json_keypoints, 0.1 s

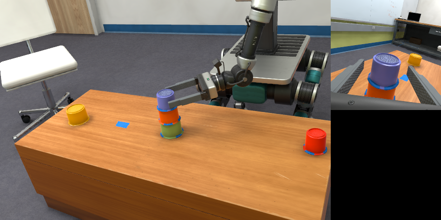R 617 -181 544, 55 -82 -14, -83 -56 3, 102. Camera 1547 406 1118, -72 -48 -50, -48 87 -15
{"arm": {"points": [550.4, -82.0, 560.8, 667.2, -146.4, 542.7, 566.4, -214.8, 545.9]}}

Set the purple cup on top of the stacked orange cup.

{"arm": {"points": [519.2, -34.6, 575.6, 635.9, -99.2, 557.7, 534.9, -167.5, 561.0]}}
